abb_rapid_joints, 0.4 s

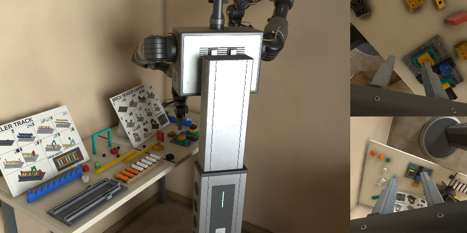R joints 137 32 -104 134 -70 36 115, 372 -197 511, 0 0 -100, -98 22 0, 41. L joints 76 7 -119 125 -72 -29 113, 298 103 128, 0 0 -100, 100 -6 0, 46. Torso joints 903. Base. Camera -1407 466 855, 92 -18 -36, -19 -98 2
T_ROB_R: MoveAbsJ [136.9,32.3,-104.5,133.8,-69.8,36.1,115.5], vmax, fine, tool0;
T_ROB_R: g_MoveTo 41.2;
T_ROB_L: MoveAbsJ [76.0,7.2,-118.7,124.7,-72.4,-28.8,113.0], vmax, fine, tool0;
T_ROB_L: g_MoveTo 46.4;
Set_torso [902.9];
Set_base [0.0,0.0,0.0];

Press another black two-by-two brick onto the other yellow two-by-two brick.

T_ROB_R: MoveAbsJ [136.9,32.4,-104.5,133.9,-69.8,36.0,115.5], vmax, fine, tool0;
T_ROB_L: MoveAbsJ [76.1,7.1,-118.7,124.8,-72.5,-28.7,113.1], vmax, fine, tool0;
Set_base [-37.0,-4.1,12.8];
